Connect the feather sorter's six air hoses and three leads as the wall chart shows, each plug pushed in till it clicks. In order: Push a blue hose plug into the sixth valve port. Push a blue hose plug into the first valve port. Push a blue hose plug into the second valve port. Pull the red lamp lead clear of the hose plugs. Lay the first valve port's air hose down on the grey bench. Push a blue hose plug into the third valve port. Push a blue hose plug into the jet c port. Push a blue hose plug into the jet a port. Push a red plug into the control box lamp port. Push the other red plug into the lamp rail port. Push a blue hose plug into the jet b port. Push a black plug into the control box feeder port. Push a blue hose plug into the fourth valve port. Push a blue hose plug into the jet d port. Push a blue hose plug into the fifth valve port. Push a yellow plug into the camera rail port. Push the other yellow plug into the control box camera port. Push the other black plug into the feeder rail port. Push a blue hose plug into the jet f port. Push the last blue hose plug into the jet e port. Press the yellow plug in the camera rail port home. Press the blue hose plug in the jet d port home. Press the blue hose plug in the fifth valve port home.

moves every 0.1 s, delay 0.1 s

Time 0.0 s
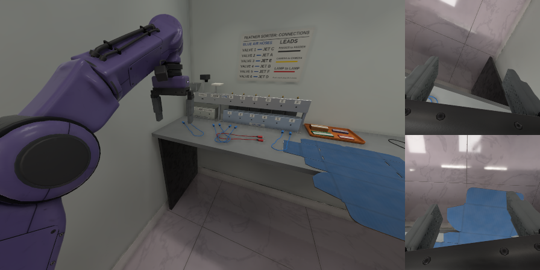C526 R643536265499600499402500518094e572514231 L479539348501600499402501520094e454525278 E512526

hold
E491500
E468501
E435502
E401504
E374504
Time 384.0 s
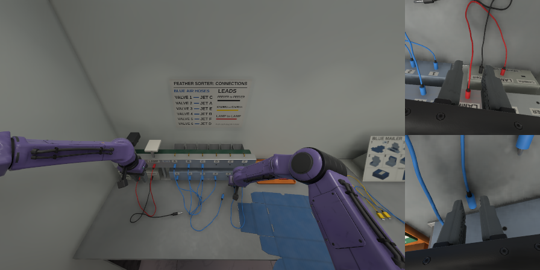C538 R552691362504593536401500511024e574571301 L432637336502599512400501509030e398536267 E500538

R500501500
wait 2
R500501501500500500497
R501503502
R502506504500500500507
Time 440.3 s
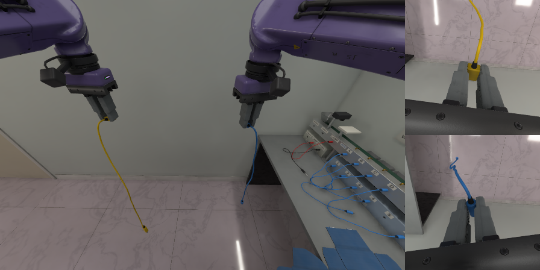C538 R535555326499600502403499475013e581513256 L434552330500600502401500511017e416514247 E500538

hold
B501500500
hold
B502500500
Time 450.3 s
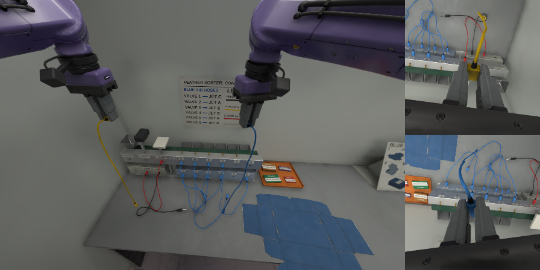C538 R535555327499600502403499475013e581513256 L434552330501600502401500511017e416514247 E500538

hold
hold
hold
hold
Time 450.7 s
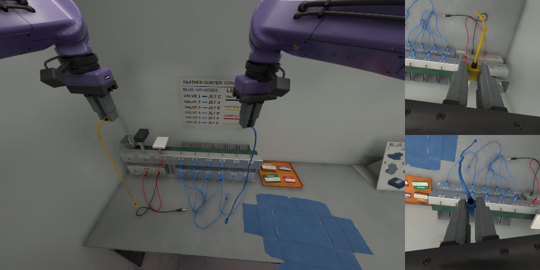C538 R535555327499600502403499475013e581513256 L434552330500600502401500511017e416514247 E500538

B500500500
hold
hold
hold
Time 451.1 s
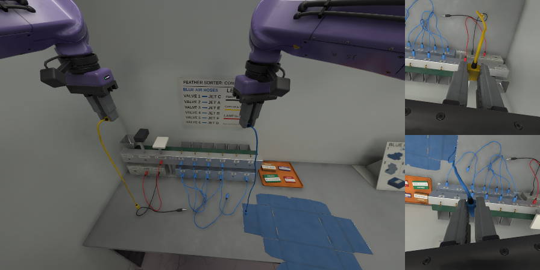C538 R535555327499600502403499475013e581513256 L434552330500600502401500511017e416514247 E500538

hold
hold
hold
hold
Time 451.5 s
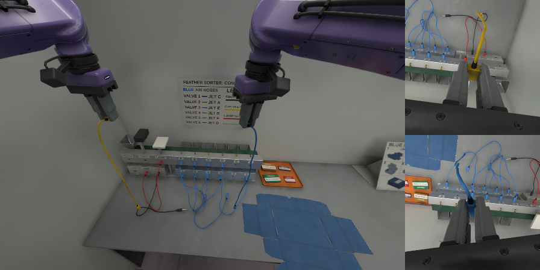C538 R535555327499600502403499475013e581513256 L434552330500600502401500511017e416514247 E500538

hold
hold
hold
hold
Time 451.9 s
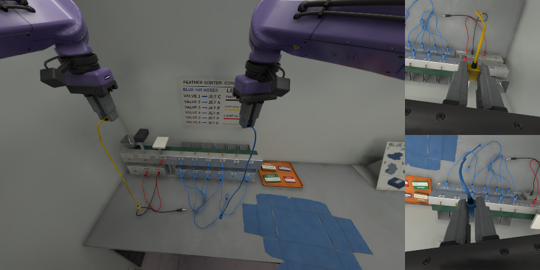C538 R535555327499600502403499475013e581513256 L434552330500600502401500511017e416514247 E500538

hold
hold
hold
hold
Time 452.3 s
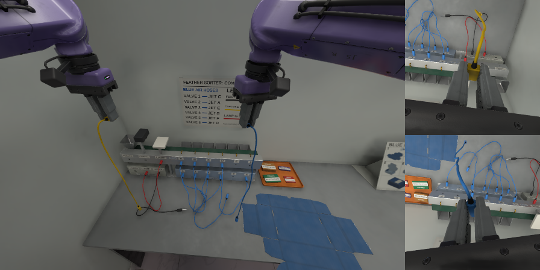C538 R535555327499600502403499475013e581513256 L434552330500600502401500511017e416514247 E500538

hold
hold
hold
hold
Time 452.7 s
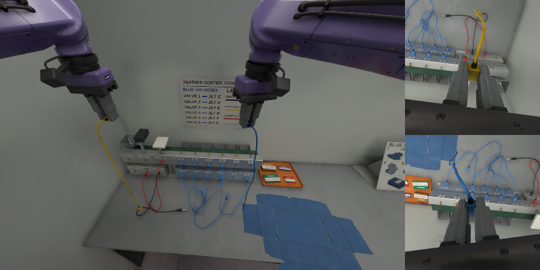C538 R535555327499600502403499475013e581513256 L434552330500600502401500511017e416514247 E500538

hold
hold
hold
hold
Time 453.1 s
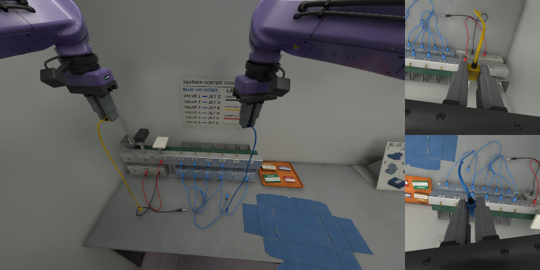C538 R535555327499600502403499475013e581513256 L434552330500600502401500511017e416514247 E500538

hold
hold
hold
hold
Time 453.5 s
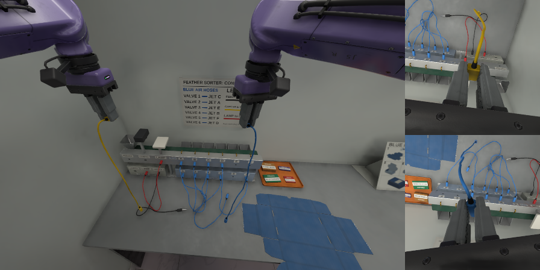C538 R535555327499600502403499475013e581513256 L434552330500600502401500511017e416514247 E500538

hold
hold
hold
hold
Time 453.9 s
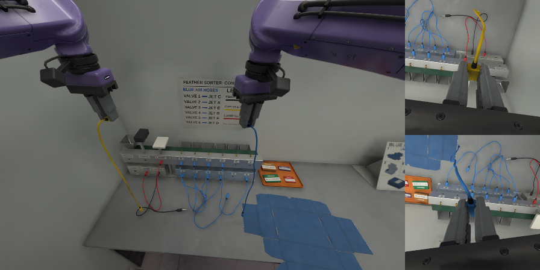C538 R535555327499600502403499475013e581513256 L434552330500600502401500511017e416514247 E500538

hold
hold
hold
B503500496
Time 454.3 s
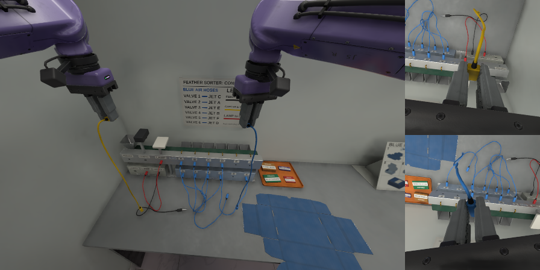C538 R535555327499600502403499475013e581513256 L434552330500600502401500511017e416514247 E500538

B512500486
B521500475
B523500474
L503502507 B514500486
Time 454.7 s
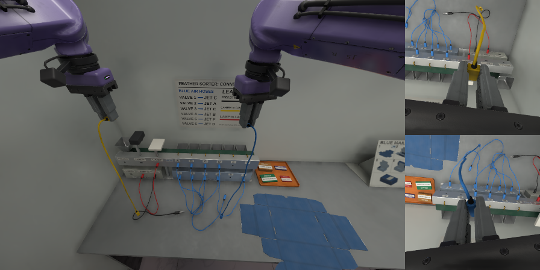C538 R535554327499600503403500475013e581513258 L434552330501600503401500511017e416514249 E500538

hold
L498497492
hold
hold
